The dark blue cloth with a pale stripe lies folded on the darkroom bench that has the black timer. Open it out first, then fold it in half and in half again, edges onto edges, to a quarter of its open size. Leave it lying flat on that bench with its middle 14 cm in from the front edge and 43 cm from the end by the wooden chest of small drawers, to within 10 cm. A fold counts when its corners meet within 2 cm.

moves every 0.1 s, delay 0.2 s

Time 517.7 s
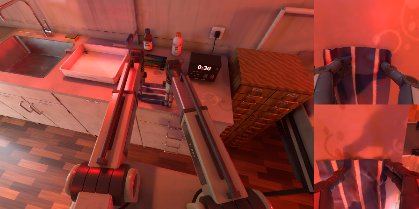C555 R514674383499600498480498402085t500448645i512550647m488550647e520612360 L470673406500600500525500597068t500543645i512458647m488458647e469612381

R501501503t500495500i500503500m500503500 L502500505
R501501504t500493500i500503500m500503500 L502501506m500501500
R501500504t500494500i500502500m500502500 L502501507
R501501503t500493499i500503500m500503500 L502501506
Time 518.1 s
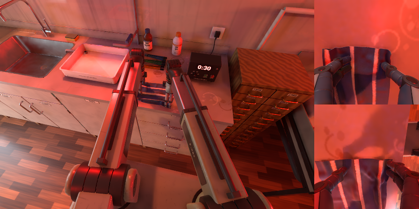C555 R518673385499600498480498402092t500445645i512554647m488554647e524611362 L474672409500600500525500597069t500543645i512457647m488457647e473611384

R501501503i500503500m500503500 L502500506i500501500
R501501503t500494499i500504500m500504500 L502501506t500501501
R501500503t500495500i500504500m500504500 L502501506i500502500m500502500
R501500503t500494500i500505500m500505500 L501501506
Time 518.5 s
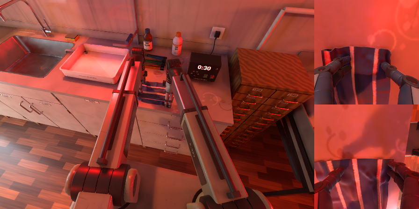C555 R518674386499600498480498402101t500438645i512557646m488557647e524611363 L474672411500600500525500597069t500543645i512456647m488457647e473611386

R501501503t500495500i500505500m500505500 L501501506
R501501504t500494500i500505500m500504500 L501501506
R501501504t500497500i500503500 L502501506t500501500
Rt500497500i500503500m500503500 L502501506
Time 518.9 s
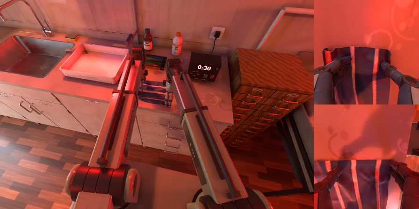C555 R518674387499600498480498402112t500432645i512562647m488562647e524612364 L475672413500600500525500597068t500543646i512457647m488458647e474611388

R501501503 L502501506
Rt500500501i500501500 L501501505
R501500502 L501501504
Rt500502501
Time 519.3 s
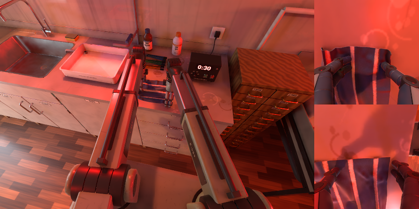C555 R518674388499600498480498402121t500428644i512566647m488566647e524612365 L475672415500600500525500597068t500543646i512458647m488458647e474611389

Rt500503501 Lt500501499
hold
Rt500503501
Rt500504501
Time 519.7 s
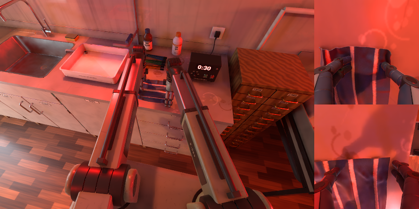C555 R518674389499600498480498402120t500429645i512566647m488566647e524612366 L475672416500600500525500597069t500544645i512457647m488458647e474611390

Rt500505501
Lt500499501i500502500
R501501502499501500500t500505501 L501500502501500499500
R501501503 L501500504
R501501505t500505501 L501500505
R502501505 L502501506501500500500i500501500
R502501506 L502501507
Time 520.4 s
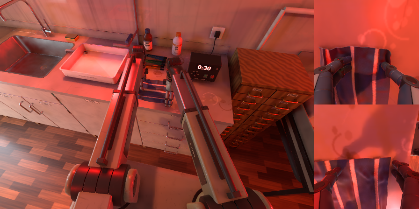C555 R519674389499600499480498402117t500432646i512566647m488566647e524611366 L476672416501600500525499597068t500543646i512458646m488458647e474611391

R502501506t500501500 L502500507
R502501506t500499500 L502500507
R502501506 L502501507i500500501
R502501506t500498500 L502500506
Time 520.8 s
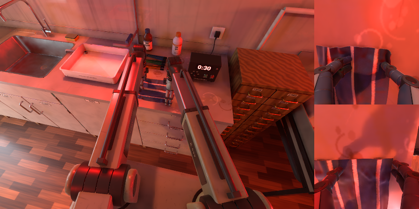C555 R519673391499600499479499402113t500436646i512566647m488566647e524611368 L476672419501600501525499597068t500543646i512458646m488458647e475611393

R502500506 L501500506
R502501506t500498499 L501501507
R502501506 L501501507i500502500m500499500
R502500506 L502500507
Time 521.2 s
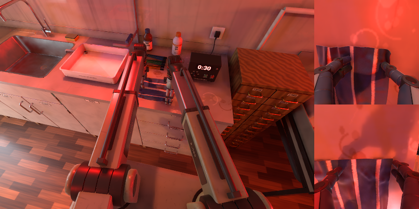C555 R519673393499600498479498402115t500434646i512566647m488566647e525611370 L476672421501600501525499597069t500543646i512456647m488458647e475611395

R502500506t500499500 L502500506i500503500
R501500506 L502500506
R501501505 L501500506i500503500
R501501504
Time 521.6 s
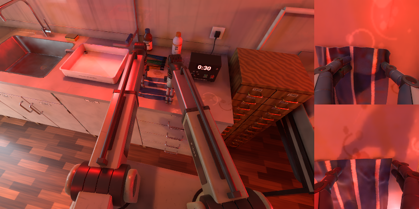C555 R520673395499600498479498402116t500433645i512566647m488566647e525611372 L477672423501600501525499597069t500543646i512457647m488458647e475611397

hold
hold
hold
R500497500t500501501i500499500 L500497501
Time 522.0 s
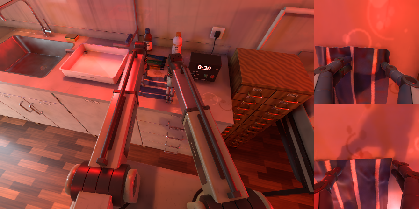C555 R520674397499600498479498402117t500432645i512566647m488566647e525611373 L477672424501600501525499597068t500543646i512458647m488458647e476611398

R500494500 L500494501500500500500t500499500m500501500
R500490500498500500500t500505501i500497501m500497501 L500490500499500500500
R500488500t500502500i500498500m500497500 L500488499
R500487501499499500500t500502501i500497501m500498501 L500487498498500500500i500499500m500501500
R500486502t500502500i500496500m500497500 L500487498t500496500i500503500m500505500
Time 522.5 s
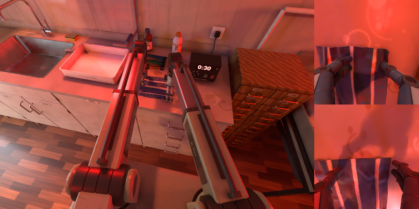C555 R520672397499600497479497402115t500434646i512565647m488566647e525610373 L477671424501600501525499597067t500543646i512459647m488458647e476610398

R500486503500499501500t500508500i500496500m500496500 L500487497m500503500
R501486504t500510499i500491499m500490499 L500488496t500496500i500505500m500504500
R501488506t500509499i500490499m500490499 L500489494t500495500i500505500m500505500
R500488509t500506499i500489499m500490499 L500490492t500495500i500505500m500510500
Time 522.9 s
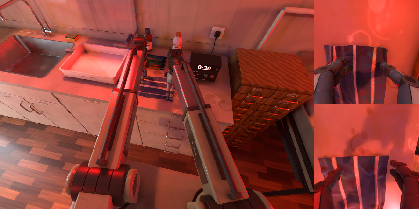C555 R520667397499600497480496402106t500438646i512561647m488562647e525606375 L477666424501600499525501597062t500540646i512461647m488461647e475606399

R498489511t500505500i500488500m500488500 L499490489t500495500i500505500m500505500
R497490512t500505500i500487500m500487500 L499490488t500495500i500505500m500505500
R497493512t500506500i500487500m500487500 L499491487t500494500i500506500m500505500
R497495512t500507500i500488500m500488500 L499493488t500494500i500506500m500505500
